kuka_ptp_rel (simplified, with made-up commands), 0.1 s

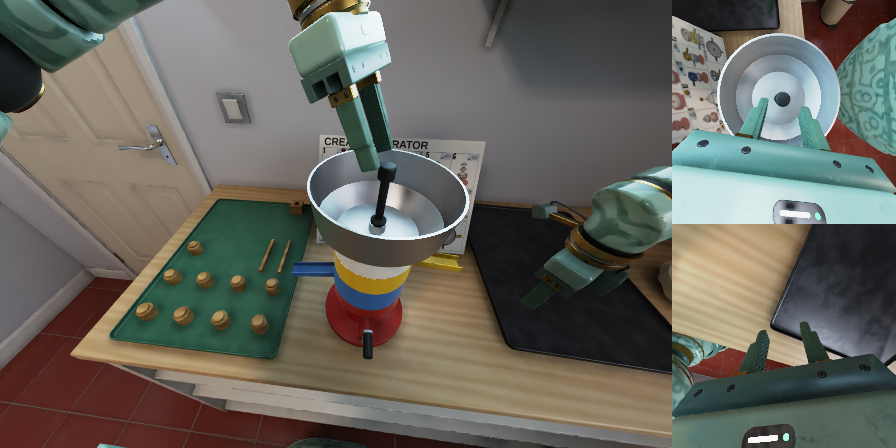R joints 103 73 -98 121 -123 105 -20, 400 -341 125, 0 0 -100, 57 -82 0, 44. L joints 125 21 -84 89 -81 103 -67, 408 -13 384, -14 -40 -91, -94 34 0, 44. Torso joints 322. Base. Head 6 44. Camera 154 7 503, 72 8 -69, 11 -99 0

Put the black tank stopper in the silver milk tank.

R: PTP_REL {A1 -0.01, A2 0.09, A3 0.00, A4 0.00, A5 0.02, A6 -0.04, A7 -0.07}
L: PTP_REL {A1 0.13, A2 3.81, A3 -0.19, A4 2.24, A5 -0.08, A6 1.31, A7 -1.86}
